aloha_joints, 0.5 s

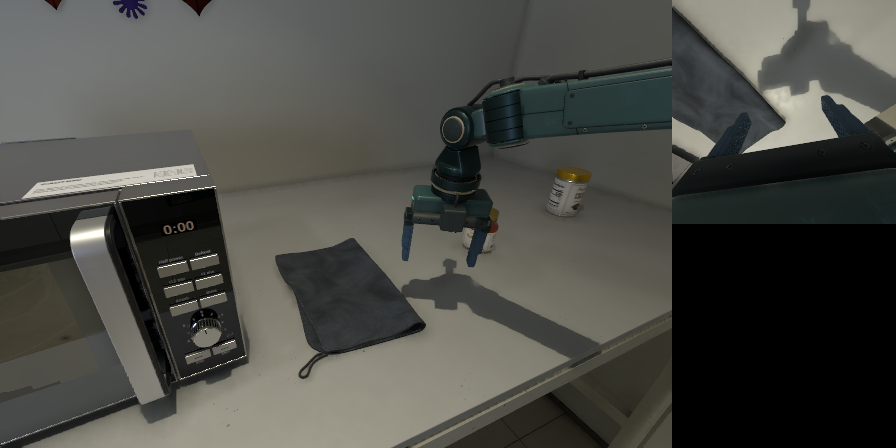R joints -18 21 89 8 67 42, 458 124 109, 8 -3 -100, -52 -85 -2, 99. Camera 104 465 406, 82 -35 -46, -39 -92 0
[-0.305, 0.358, 1.552, 0.131, 1.161, 0.733, 0.90]

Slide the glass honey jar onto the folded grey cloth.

[-0.076, 0.311, 1.641, 0.106, 1.059, 0.376, 1.00]
